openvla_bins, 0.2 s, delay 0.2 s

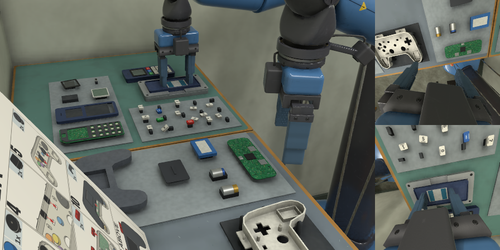R -27 -112 1008, -1 86 51, -95 15 -27, 55. L 155 17 631, -1 86 52, 8 -51 85, 94. Camera 448, 1 -86 -51

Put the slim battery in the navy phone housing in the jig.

128 127 127 128 128 128 139 128 128 128 128 128 128 255
